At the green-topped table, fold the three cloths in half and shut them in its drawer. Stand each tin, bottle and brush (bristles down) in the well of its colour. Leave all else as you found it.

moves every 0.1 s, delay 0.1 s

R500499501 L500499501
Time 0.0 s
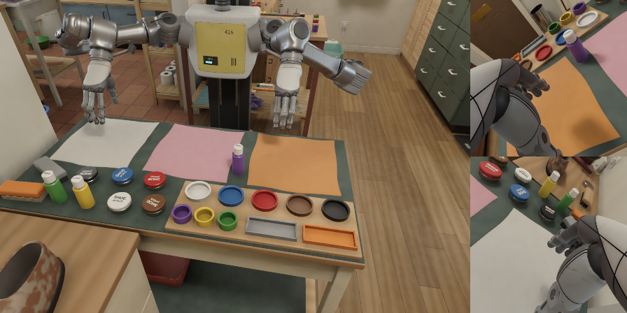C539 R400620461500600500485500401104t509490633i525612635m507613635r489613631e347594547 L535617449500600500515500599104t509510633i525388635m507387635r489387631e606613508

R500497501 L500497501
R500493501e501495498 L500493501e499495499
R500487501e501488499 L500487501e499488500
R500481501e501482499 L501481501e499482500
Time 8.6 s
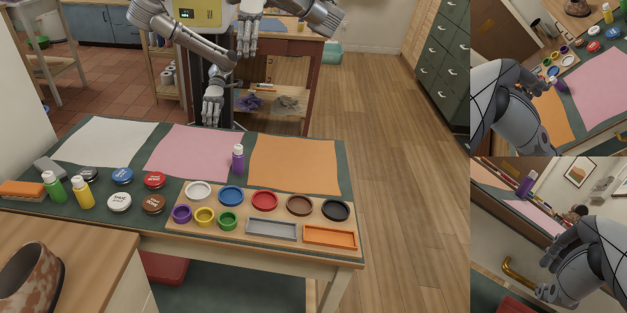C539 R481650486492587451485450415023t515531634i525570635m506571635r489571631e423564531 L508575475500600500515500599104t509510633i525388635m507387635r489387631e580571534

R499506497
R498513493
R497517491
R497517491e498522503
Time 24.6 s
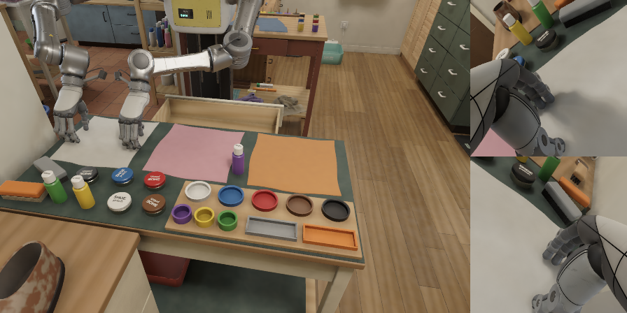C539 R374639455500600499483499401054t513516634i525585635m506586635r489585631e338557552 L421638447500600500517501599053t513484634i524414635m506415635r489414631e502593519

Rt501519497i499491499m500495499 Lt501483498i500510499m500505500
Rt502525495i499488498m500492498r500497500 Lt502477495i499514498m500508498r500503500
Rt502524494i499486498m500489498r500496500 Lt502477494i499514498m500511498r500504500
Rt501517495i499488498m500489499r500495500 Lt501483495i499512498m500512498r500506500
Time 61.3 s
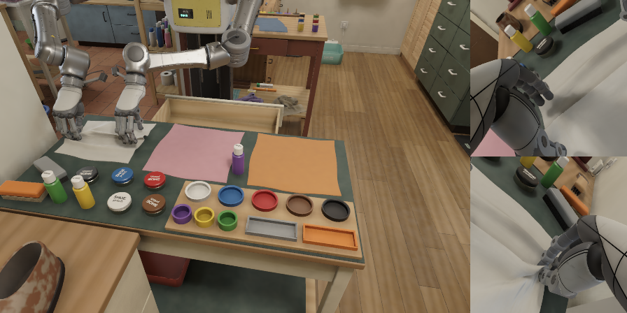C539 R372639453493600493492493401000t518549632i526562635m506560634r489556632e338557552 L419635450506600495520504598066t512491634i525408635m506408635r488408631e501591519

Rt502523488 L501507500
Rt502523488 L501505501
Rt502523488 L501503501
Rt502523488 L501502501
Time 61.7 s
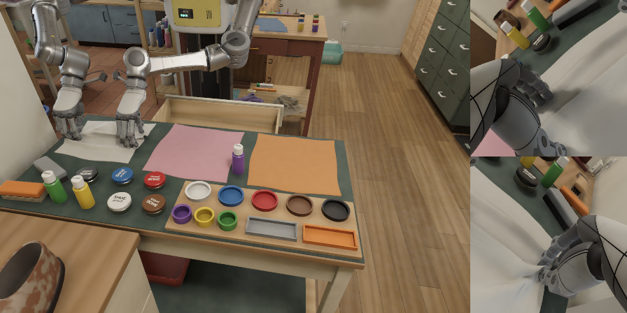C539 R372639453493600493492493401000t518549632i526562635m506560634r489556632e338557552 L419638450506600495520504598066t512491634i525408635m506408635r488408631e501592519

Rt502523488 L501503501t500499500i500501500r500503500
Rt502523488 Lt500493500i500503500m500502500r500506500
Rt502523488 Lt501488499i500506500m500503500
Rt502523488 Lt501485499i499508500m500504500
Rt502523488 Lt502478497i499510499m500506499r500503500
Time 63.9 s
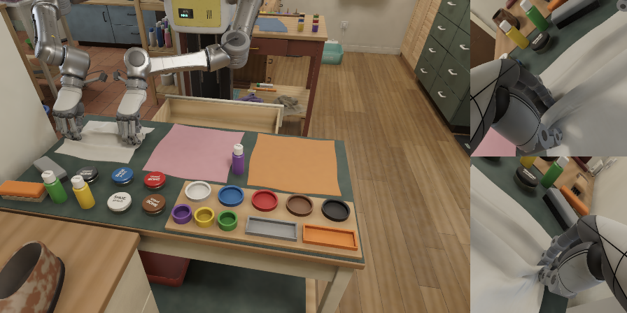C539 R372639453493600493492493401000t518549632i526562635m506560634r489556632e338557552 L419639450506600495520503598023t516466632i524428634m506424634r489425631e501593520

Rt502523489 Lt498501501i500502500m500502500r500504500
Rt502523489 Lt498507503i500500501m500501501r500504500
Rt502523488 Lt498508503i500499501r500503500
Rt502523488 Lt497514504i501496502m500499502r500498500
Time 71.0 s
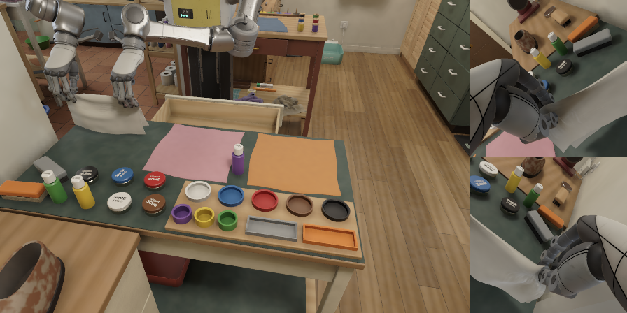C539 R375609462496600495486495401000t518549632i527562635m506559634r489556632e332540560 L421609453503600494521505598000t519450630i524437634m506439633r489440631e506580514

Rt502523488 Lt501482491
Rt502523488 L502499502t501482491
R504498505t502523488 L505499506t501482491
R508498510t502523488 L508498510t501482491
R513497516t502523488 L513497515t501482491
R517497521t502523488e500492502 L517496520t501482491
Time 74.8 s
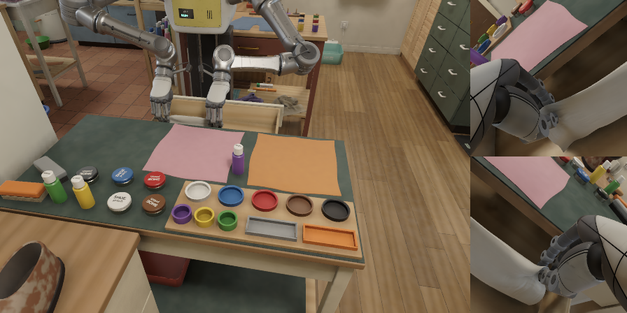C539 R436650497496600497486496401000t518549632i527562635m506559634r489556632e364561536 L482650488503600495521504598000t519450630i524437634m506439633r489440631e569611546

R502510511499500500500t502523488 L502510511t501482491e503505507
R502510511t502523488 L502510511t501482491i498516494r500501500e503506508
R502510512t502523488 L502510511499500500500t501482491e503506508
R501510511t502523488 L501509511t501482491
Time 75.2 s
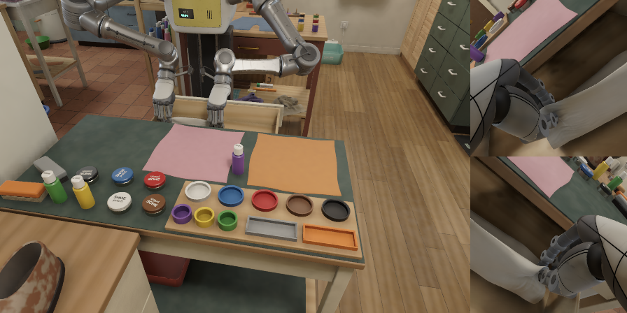C539 R436654501496600496486495401000t518549632i527562635m506559634r489556632e365565536 L483654492503600495521504598000t519450630i524437634m506439634r489440631e571613549

R501509511499500500500t502523488 L501509512499500500500t501481491m500505498
R502508512t502523488 L501509512t501481491
R502508513t502523488 L502508513499500501500t501481491m500506498
R502509513499500500500t502523488 L502508512t501481491
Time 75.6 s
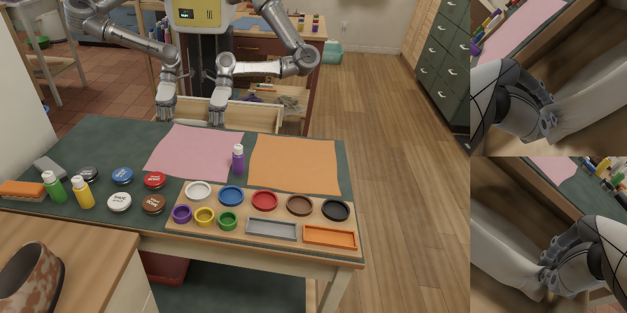C539 R437658505496600495486494401000t518549632i527562635m506559634r489556632e365569536 L484659497503600494521506598000t519450631i524437635m506439634r489441631e572616553

R502508511t502523488 L502507511t501481491i498517494r500501500
R501506510t502523488 L501506510t501481490
R500504507t502523488 L501505508t502480490
R500503506t502523488 L500503506499500500500t502480490m499507497r500501500
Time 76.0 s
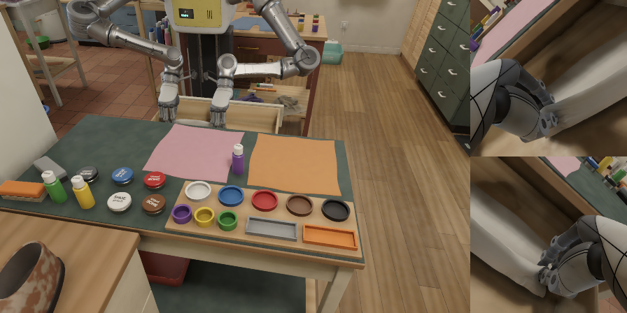C539 R438662510496600494486493401000t518549632i527562635m506559634r489556632e367572537 L484662501502600493521507598000t519450631i525437635m507439634r489442631e573618557

Rt502523488 L500501503t502480490
R500500502t502523488 Lt502479490i497517493m500507497
Rt502523488 Lt502479490
Rt502523488 Lt502479490
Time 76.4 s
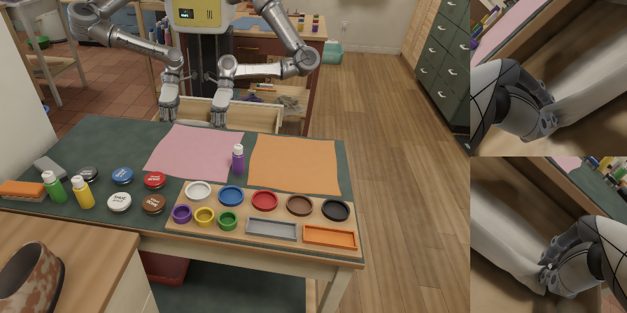C539 R438663511496600494486493401000t518549632i527562635m506559634r489556632e367573537 L485663502502600492521507598000t519450631i524437635m506440634r489442631e574619559

Rt502523488 Lt502479490i498518493
Rt502523488 Lt502479490
R499499501t502523488 L499499501t502479490r500501500
R498499501t502523488 L498499501t502479489m499508497
Rt502523488 Lt502479489
Rt502523488 Lt502479489i498519492
Rt502523488 Lt502478489
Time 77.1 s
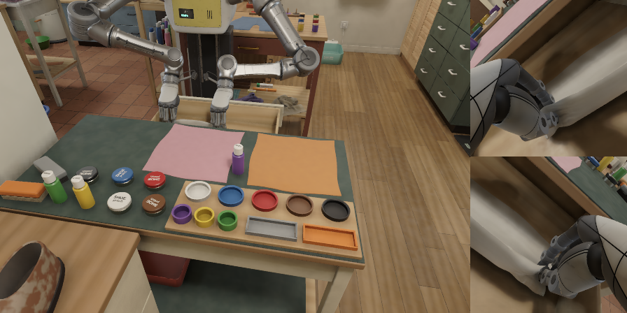C539 R438663511496600494486493401000t518549632i527562635m506559634r489556632e367573537 L484663502502600492521507598000t519450632i524437636m506440635r489443631e573619559

Rt502523488 Lt502478489
Rt502523488 Lt502478489
Rt502521490i496484494 Lt502480490i497518493
Rt500511495i497490496m501496498r500503500 Lt500490496i498512496m500504498r500498500
Rt499497500i498497499m501501500r500506500 Lt498505501i499504499m500500499r500495500
Rt498490502i498501500m501504501r500507500 Lt498512503i499500500m501498500r500493500
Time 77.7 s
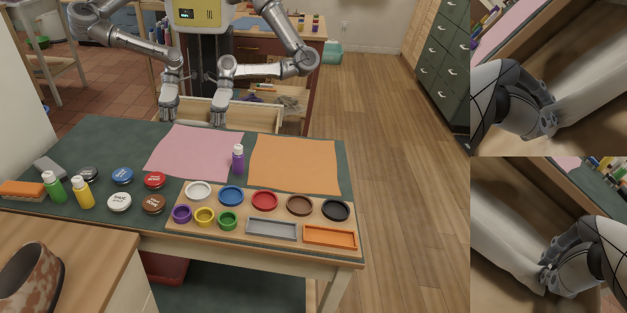C539 R438663511496600494486493401000t518549632i526562635m506559634r489556632e366573537 L484663502502600492521507598000t519450632i526438636m506439635r489443631e573619559

Rt498489502i499502500m500504501 Lt498512502m501498500
Rt498491502 Lt498509502i500498500
R500500502t499495501i500503500m500503500r500503500 L500499502t499504500i500498500m500498500r500498500
R500500504t499495500i500505500m500505500r500506500 L500499504t499504500i500495500m500495500r500495500
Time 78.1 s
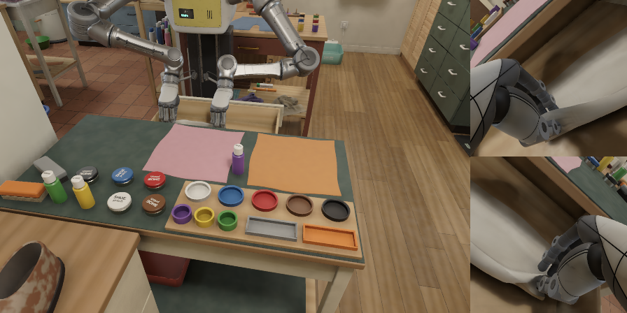C539 R438663511496600494486493401008t517539634i525563635m507563635r489563632e366573537 L484663502502600492521507598007t517461634i525438635m507437635r489437631e573619559

R501499507t500498500i500503500m500503500r500503500 L501499507t500501500i500498500m500498500r500498500
R501499508501500500500t499496500i500505500m500504500r500505500 L501499509501500499500t499504500i500495500m500496500r500496500
R501499509t500498500i500502500m500502500r500502500 L501499509502500499500t500502500i500498500m500498500r500499500
R501499509502500500500t499495500i500505500m500505500r500505500 L500499508503500500500t499505500i500495500m500495500r500495500
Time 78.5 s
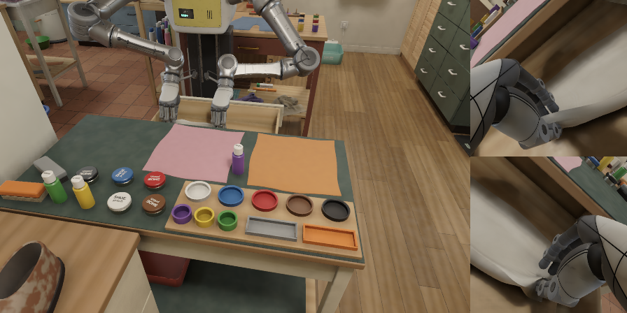C539 R438663513496600494486494401018t516534634i525567635m507567635r489568632e367573537 L485663505502600493521507598015t516465634i525434635m507434635r489433631e574620560

R501499509503500500500t500498500i500502500m500502500r500502500 L501499508503500500500t500501500i500499500m500498500r500499500
R501499509t499496500i500504500m500505500r500504500 L501499509502500499500t499504500i500496500m500496500r500496500e501497498
R501499509502500499500t499494500i500506500m500507500r500506500 L500499510502500499500t499506500i500494500m500494500r500494500
R501498510503500499500t498491499i500509500m500509500r500509500 L500498510502500499500t499509500i500490500m500491500r500490500
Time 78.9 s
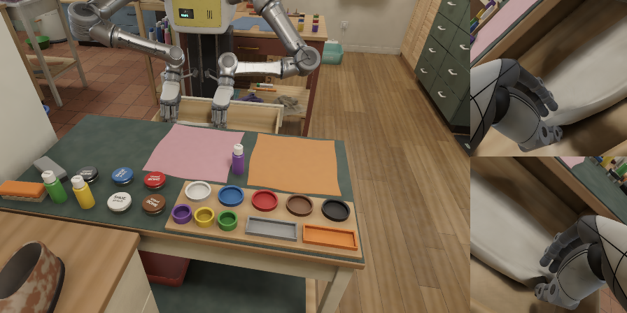C539 R439663517496600497486497401026t515530634i525572635m507572635r489572632e367574537 L485663508503600496521503598023t515469634i525430635m507430635r489429631e575619560

R500497509i500508500m500507500r500508500 L501497509502500499500t499509499i500491500m500491500r500491500
R500494506t499495500 L500494507
R500492504 L500491504t500503500
R500488501 L500488501
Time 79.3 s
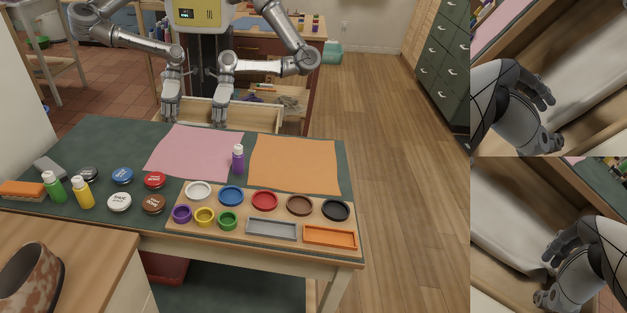C539 R439662520497600500486500401044t514521634i525581635m507581635r489582632e367573537 L486662512504600499521500598044t514479634i525419635m507419635r489419631e575619560

R500488500 L499487500
R499492500 L499492500
hold
hold
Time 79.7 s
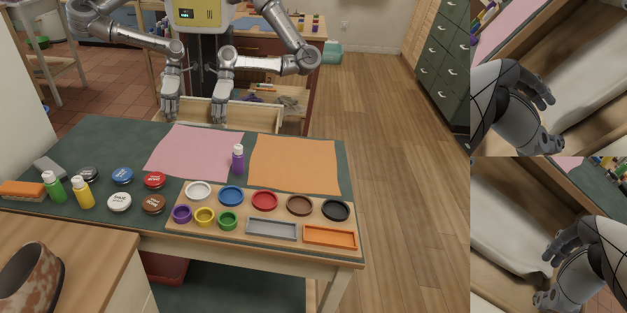C539 R439658520497600500486500401046t514520634i525582635m507581635r489582632e366570536 L486658512504600499521500598045t514480634i525419635m507418635r489418631e575618559

R500497500 L500499499502500500500
R500494500m500501500 L500499497504500499500
R499491500 L499499495505500498500
R499489500t500499500i500501500m500501500r500501500 L499499494507500497500
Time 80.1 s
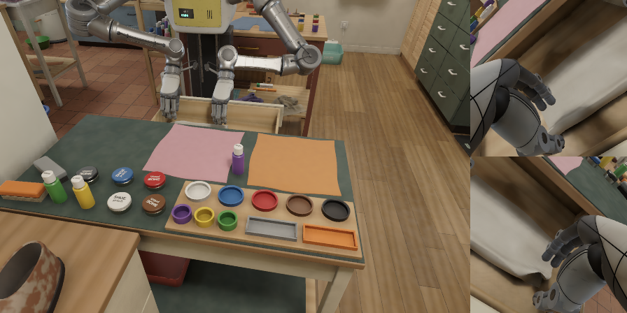C539 R439657520497600500486500401046t514520634i525582635m507581635r489582632e366570536 L486658511504600502521497598045t514480634i525419635m507418635r489418631e575617558

R500487500m500501500 L500499492509500496500
R500485499t500498500i500502500m500501500r500502500 L500498491510501495500
R499484499m500501500 L499499491511501495500
R499484499m500501500 L499500492510500496500e490489481
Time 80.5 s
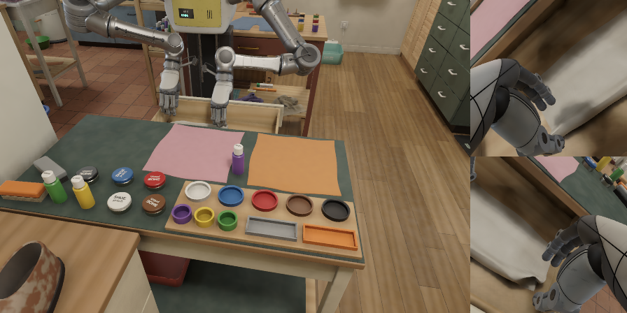C539 R439652519497600500486500401048t513519634i525583635m507583635r489583632e365566536 L486658508510599514521484596045t514480634i525419635m507418635r489418631e572614551

R499484499t500499500m500501500 L500502493508500497500e492492486
R499484499t500499500i500501500m500502500r500501500 L501504495505500498500
R500484499t500499500 L500507498502500499500
R500485500t500499500i500502500r500502500 L500509500
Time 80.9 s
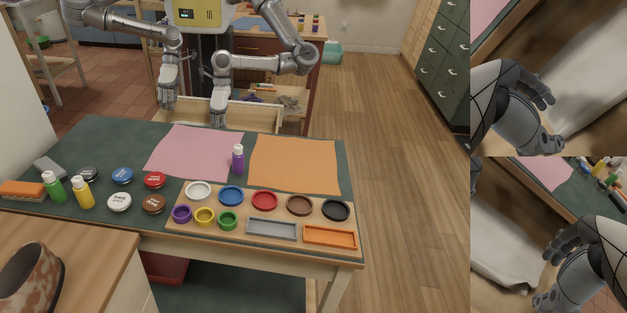C539 R439645518497600500486499401050t513518634i525584635m507584635r489584632e364561536 L486659505514595526520471594045t514480634i525419635m507418635r489418631e568611546

R499486499t500499500 L499508501
R499487499t500499500 L499507501
R499490500 L499505501
R500494500 L500504502
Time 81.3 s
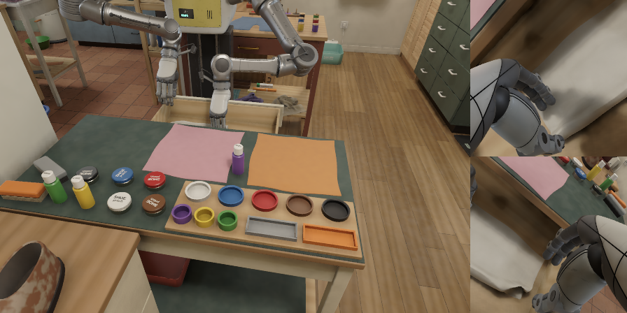C539 R439639518497600500486500401053t513517634i525585635m507585635r489586632e364557536 L486663505515595526520471594045t514480634i525419635m507418635r489418631e568613547

R500497501 L500501504
R500498501 L501500507
L501499508
L501499508
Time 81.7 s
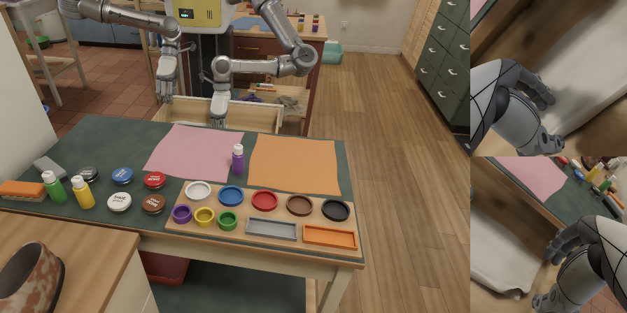C539 R439638517497600500486500401053t513516634i525586635m507585635r489586632e363556536 L487664506514595526520471594045t514480634i525419635m507418635r489418631e568614548

L501499508
L501499508
L501499509
L500499509
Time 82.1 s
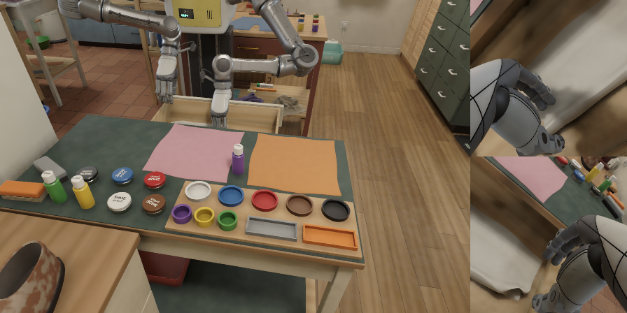C539 R439638517497600500486500401053t513516634i525586635m507585635r489586632e363556536 L487664509514595526520471594045t514480634i525419635m507418635r489418631e569614549

L500499508
L501499508
L501500508
L501499508
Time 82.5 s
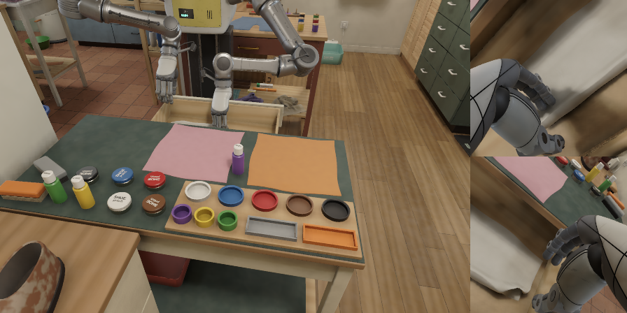C539 R439638517497600500486500401053t513516634i525586635m507585635r489586632e363556536 L487664513514595526520471594045t514480634i525419635m507418635r489418631e570615551

L500496505
L500492502
L500490501
L500490501
